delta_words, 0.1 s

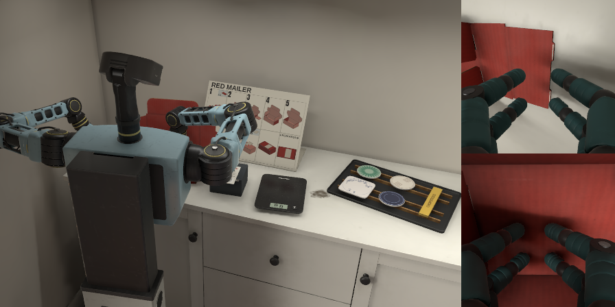R -179 1041 1631, 2 100 0, -99 2 13, 19, tips 19 -21 129, 19 14 128, -19 15 129, -19 -18 129. L -488 1003 1659, 45 89 -6, -88 45 12, 26, tips 19 21 131, 19 -21 131, -19 -20 131, -19 21 131. Base. Camera 1056, 1 51 86, 100 -1 0

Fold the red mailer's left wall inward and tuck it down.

R left 1 down 14 tipleft 1 open 9t500499502i500507502m500507502r500497501 L left 1 down 4 away 2 tipaway 0 close 1i500500500m500500500r500500499 B500500500
